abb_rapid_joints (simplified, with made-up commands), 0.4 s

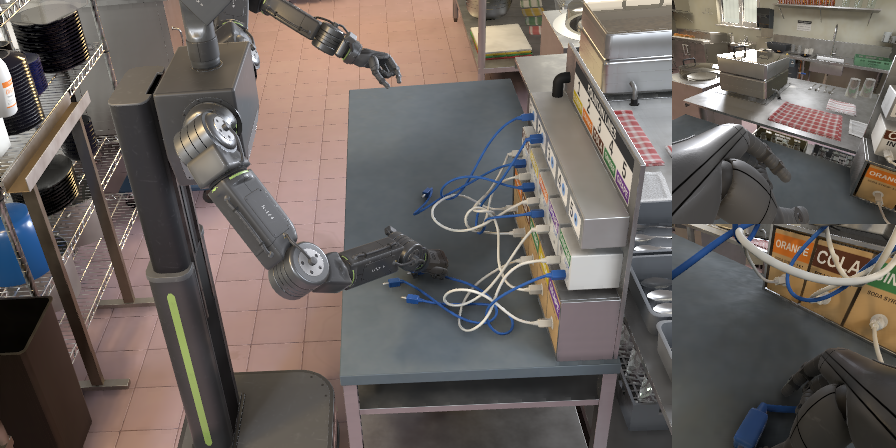R joints 35 31 -67 81 52 -30 32, 503 -41 13, -15 43 -89, 94 34 0, 34, tips 12 7 104, 13 72 105, 6 36 62, -8 34 56, -18 33 50. L joints 31 111 -51 133 31 -24 133, 446 365 332, 45 -54 -71, -76 -65 1, 15, tips 13 -20 104, 13 -59 105, 5 -36 63, -8 -34 55, -18 -33 50. Torso joints 815. Base. Camera 428 -1563 1178, -7 83 -55, 100 3 -9
T_ROB_R: MoveAbsJ [34.6,31.0,-66.7,81.1,51.9,-29.6,31.8], v10, fine, tool0;
T_ROB_R: g_MoveTo 34.4;
T_ROB_R: Set_thumb [12.4,6.9,104.4];
T_ROB_R: Set_index [12.7,71.7,105.3];
T_ROB_R: Set_middle [5.7,36.1,62.0];
T_ROB_R: Set_ring [-8.1,34.1,55.6];
T_ROB_R: Set_little [-18.0,33.0,50.1];
T_ROB_L: MoveAbsJ [31.4,111.4,-50.8,133.4,31.2,-24.1,132.7], v10, fine, tool0;
T_ROB_L: g_MoveTo 14.7;
T_ROB_L: Set_thumb [12.5,-20.3,104.4];
T_ROB_L: Set_index [13.1,-58.9,105.4];
T_ROB_L: Set_middle [4.8,-36.1,62.6];
T_ROB_L: Set_ring [-8.0,-34.3,55.2];
T_ROB_L: Set_little [-18.2,-32.5,49.5];
Set_torso [814.9];
Set_base [0.0,0.0,0.0];

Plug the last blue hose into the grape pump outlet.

T_ROB_R: MoveAbsJ [33.4,29.9,-65.9,82.4,48.0,-30.7,34.6], v30, fine, tool0;
T_ROB_R: g_MoveTo 34.2;
T_ROB_R: Set_thumb [12.5,6.7,104.4];
T_ROB_R: Set_index [12.7,71.3,105.3];
T_ROB_R: Set_ring [-8.1,34.1,55.7];
T_ROB_R: Set_little [-17.8,33.1,49.5];
T_ROB_L: g_MoveTo 14.2;
T_ROB_L: Set_thumb [13.2,-20.3,104.4];
T_ROB_L: Set_index [13.0,-58.9,105.4];
T_ROB_L: Set_middle [4.7,-36.2,62.7];
T_ROB_L: Set_ring [-8.0,-34.3,55.3];
T_ROB_L: Set_little [-18.0,-32.5,49.4];
Set_base [0.1,0.0,0.0];
